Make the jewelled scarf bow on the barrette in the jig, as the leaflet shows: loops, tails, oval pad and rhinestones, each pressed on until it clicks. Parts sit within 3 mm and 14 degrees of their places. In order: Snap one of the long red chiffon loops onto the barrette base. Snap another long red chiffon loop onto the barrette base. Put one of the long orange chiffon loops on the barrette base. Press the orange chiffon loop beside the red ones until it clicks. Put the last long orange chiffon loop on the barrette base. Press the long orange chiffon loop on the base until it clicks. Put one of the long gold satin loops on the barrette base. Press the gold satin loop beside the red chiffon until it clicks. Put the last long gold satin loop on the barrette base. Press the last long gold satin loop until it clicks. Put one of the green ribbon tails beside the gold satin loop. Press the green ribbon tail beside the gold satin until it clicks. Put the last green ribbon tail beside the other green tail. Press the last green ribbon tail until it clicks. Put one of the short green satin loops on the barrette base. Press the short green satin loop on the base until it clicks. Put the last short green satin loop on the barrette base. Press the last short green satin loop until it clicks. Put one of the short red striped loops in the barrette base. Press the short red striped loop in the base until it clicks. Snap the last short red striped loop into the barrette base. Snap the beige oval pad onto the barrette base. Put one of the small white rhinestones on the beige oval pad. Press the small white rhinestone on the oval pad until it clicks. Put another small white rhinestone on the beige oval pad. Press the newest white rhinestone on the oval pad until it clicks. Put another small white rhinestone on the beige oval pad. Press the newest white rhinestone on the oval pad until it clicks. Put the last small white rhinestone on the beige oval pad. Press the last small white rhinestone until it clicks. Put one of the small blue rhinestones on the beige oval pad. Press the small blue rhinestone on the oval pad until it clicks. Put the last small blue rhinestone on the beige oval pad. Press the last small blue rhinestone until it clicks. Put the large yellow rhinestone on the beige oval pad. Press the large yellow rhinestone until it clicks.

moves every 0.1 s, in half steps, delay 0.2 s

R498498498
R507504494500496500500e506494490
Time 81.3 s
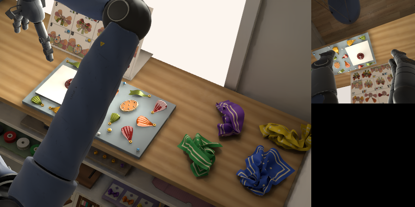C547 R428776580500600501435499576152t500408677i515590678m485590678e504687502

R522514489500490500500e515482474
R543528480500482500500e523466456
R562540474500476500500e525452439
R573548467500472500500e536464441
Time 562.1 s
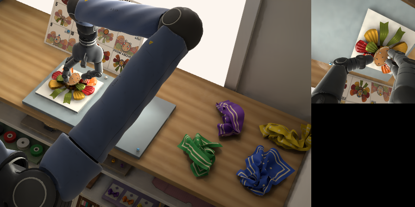C547 R470831595499600500401499516042t500515659i515580678m485580677e539705519

R498496509502488498500
R498498509500486498500i500497501
R498498511500484498500i500497500
R498498509500486498500i500498499
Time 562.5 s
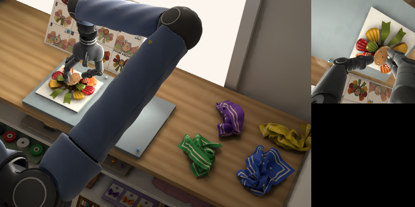C547 R470831596499600500400499507042t500516658i515580679m485580677e537705520

R497498507502488498500i500500498e487492507
R497496507502490498500i500500498
Ri500501499
R498498500500498500500
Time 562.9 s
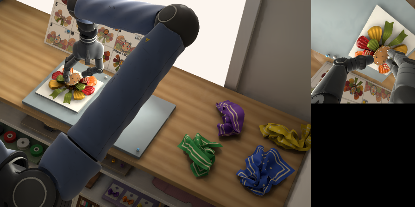C547 R470831599500600500400500497042t500516658i515580677m485581677e535703521

R498496500i500502501m500500499
Ri500498503
Ri500495504
hold
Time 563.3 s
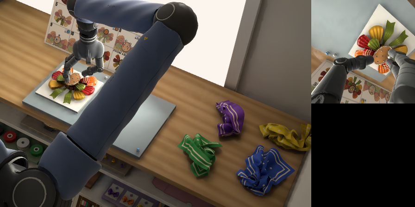C547 R470831599500600500400500495043t500516657i515582677m485580676e535703521

hold
Ri500497500
Ri500501498
Ri500505496
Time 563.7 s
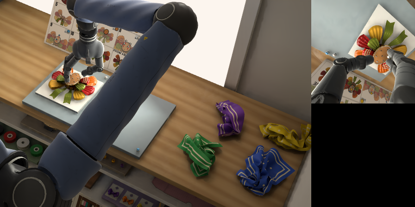C547 R470830599499600500400499495041t500516657i515579680m485580676e535703521

Ri500506495
Ri500506496
hold
Ri500499502
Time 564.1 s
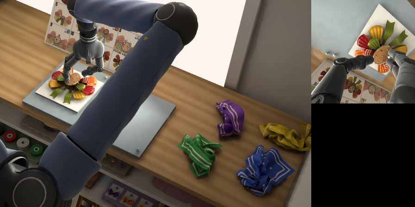C547 R470831599500600500400500495043t500516658i515583676m485580676e535703521

Ri500494505m500493502
Rm500494503
Ri500497503m500495502
Ri500497503
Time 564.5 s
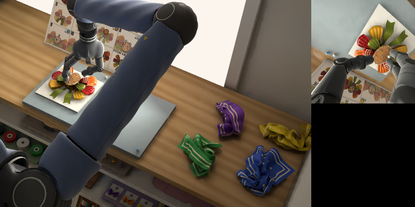C547 R470830599500600500400500495042t500516657i515583677m485578677e535703521

Ri500497503
Ri500498502
Ri500503500
Ri500509497
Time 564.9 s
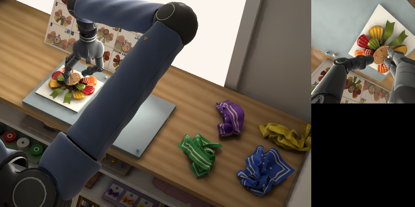C547 R470830599500600500400500495039t500516657i515581681m485575678e535703521

Ri500515494
Ri500517492
Ri500504498
Ri500496502
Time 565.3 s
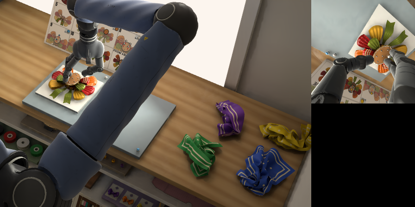C547 R470831599500600500400500495045t500516658i515592677m485575678e535703521

Ri500492504
hold
R498496498i500497501
R498492498
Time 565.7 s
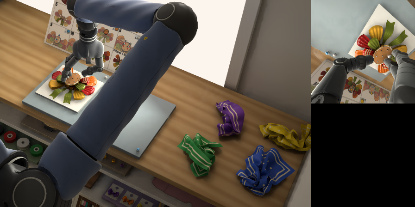C547 R470830599500600500400500495044t500516658i515591678m485575678e535703521

R496486499
R496484499
R496486493
R495486487
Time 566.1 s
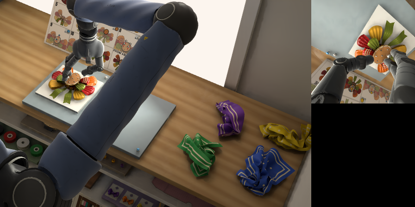C547 R470829599500600500400500495043t500516658i515589678m485575678e535702520

R494490483
R494494483
R495498487
R494498493
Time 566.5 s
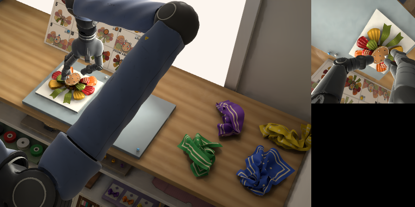C547 R469827596500600500400500495043t500516658i515589678m485575678e536701518

R495498497
hold
hold
hold
